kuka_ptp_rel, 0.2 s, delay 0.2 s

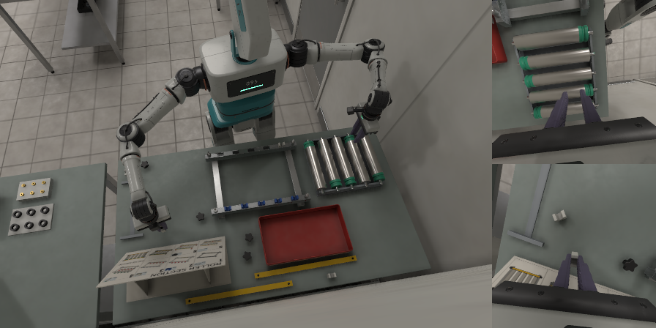R joints 76 63 -75 65 -97 89 -2, 506 -522 908, 0 0 -100, -5 100 0, 15. L joints 100 72 -89 104 96 -100 -67, 420 391 1019, 0 0 -100, -99 15 0, 30. Torso joints 380. Base. Camera 900 -272 2127, -41 13 -90, 32 95 -1

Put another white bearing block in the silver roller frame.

R: PTP_REL {A1 -0.83, A2 1.36, A3 0.57, A4 12.02, A5 0.65, A6 0.51, A7 3.25}
R: GRIP(0.2)
L: PTP_REL {A1 0.02, A2 0.01, A3 0.01, A4 0.07, A5 0.01, A6 -0.02, A7 0.06}
